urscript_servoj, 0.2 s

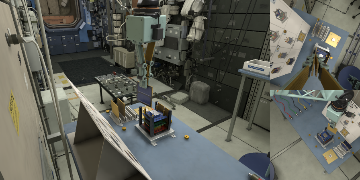R joints 17 45 75 -2 59 58, 911 -288 1068, 0 -4 -100, -96 -27 1, 1. Torso joints 152. Camera 1262 250 1327, -45 -79 -42, -87 50 -1
servoj([0.3037, 0.7925, 1.3066, -0.0401, 1.0302, 1.0098])
rq_move(253)
set_torso([0.152])

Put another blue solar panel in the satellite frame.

servoj([0.2909, 0.7904, 1.3206, -0.0472, 1.0176, 1.2190])
rq_move(255)
